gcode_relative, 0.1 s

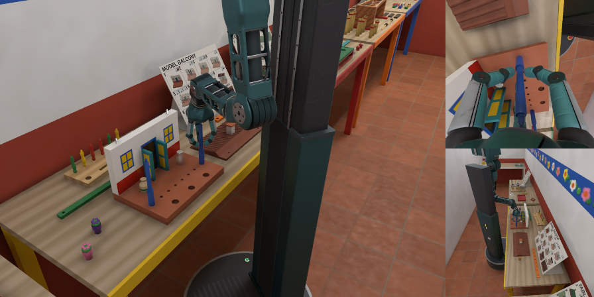R 104 -236 123, 0 1 -100, 10 99 1, 21, tips 0 -19 153, 16 9 152, -16 10 152. Base. Camera 424 821 774, -30 -79 -53, -94 35 0

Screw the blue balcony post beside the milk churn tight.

G91 G1 X0.0 Y0.0 Z0.0 A0.0 B0.0 C0.0 S20.2
M100 (thumb) 0.0 1.5 0.0
M100 (index) -1.6 -1.3 0.3
